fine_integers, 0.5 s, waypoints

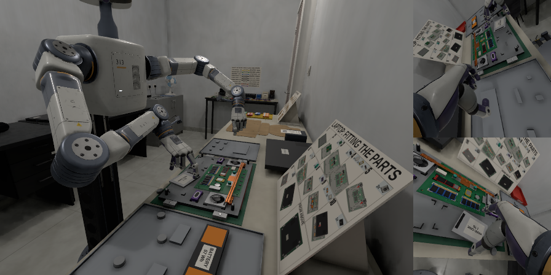R 394 -65 40, 5 -1 -100, 97 -24 5, 96, tips 15 -12 123, 24 103 125, 6 105 125, -10 40 67, -21 39 60. L 495 323 91, 0 0 -100, -27 96 0, 34, tips 15 -13 109, 15 -80 110, 6 -44 75, -10 -40 66, -21 -39 60. Base. Camera 693 -665 380, -32 90 -30, 94 34 3
39402,-6512,4003,24390,19129,555,9600,1547,-1152,12324,2362,10298,12522,626,10534,12527,-1006,4022,6655,-2066,3903,5958,49485,32281,9084,4343,-31110,-5,3378,1516,-1321,10942,1521,-8025,11028,576,-4375,7471,-1020,-4001,6567,-2125,-3929,5950,0,0,0

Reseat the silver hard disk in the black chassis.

39470,-6700,2803,24391,19129,556,8151,1461,-41,12454,2418,9334,12506,620,9608,12522,-1011,4069,6626,-2119,3933,5896,49406,32298,9029,4342,-31111,-8,3337,1497,-1326,10900,1516,-7985,10965,574,-4383,7471,-1026,-3991,6565,-2144,-3911,6011,0,3,-1
